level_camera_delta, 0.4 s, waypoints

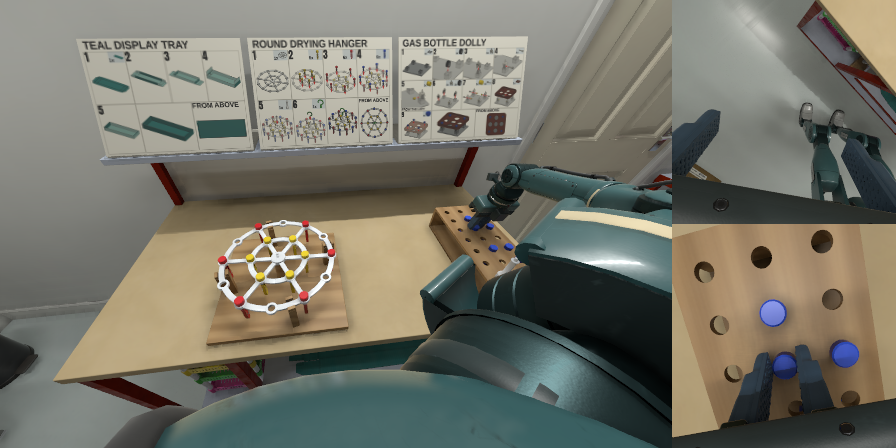R 457 488 544, -2 98 21, 99 0 11, 22. L -545 252 -27, 0 100 0, 79 0 61, 110. Base. Head -37 42. Camera 1414, 0 67 75, 100 0 0

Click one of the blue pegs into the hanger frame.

R501490500500500500478 B500500500 E500500
